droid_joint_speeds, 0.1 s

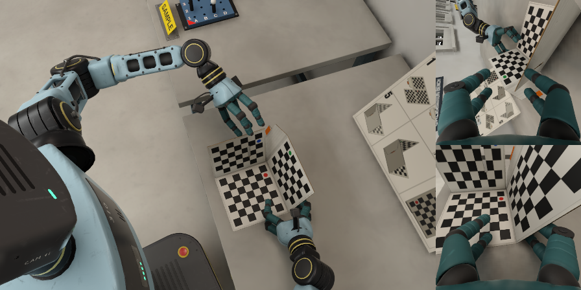R joints 28 38 -56 96 85 -37 37, 463 -6 30, 23 80 -55, 97 -26 2, 58, tips 19 -37 131, 19 37 131, -19 36 131, -19 -37 131. L joints 8 55 -12 108 106 -65 -62, 456 183 165, 21 -84 -51, -12 49 -86, 53, tips 19 33 132, 19 -37 131, -19 -37 131, -19 37 131. Torso joints 767. Base. Camera 236 -164 938, 15 40 -91, 89 -44 -4

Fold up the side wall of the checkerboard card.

[0.00, 0.00, 0.00, 0.00, 0.00, 0.00, 0.00, 0.49, 0.000, 0.000, 0.000, 0.000, 0.000, 0.000, 0.000, 0.000, 0.000, 0.000, 0.000, 0.000, 0.23, -0.16, -0.52, 0.24, -0.44, 0.34, 0.42, 0.48, -0.006, 0.011, -0.001, 0.000, 0.000, 0.000, 0.000, 0.000, 0.000, 0.000, 0.000, 0.000, 0.000, 0.000, 0.000, 0.00]
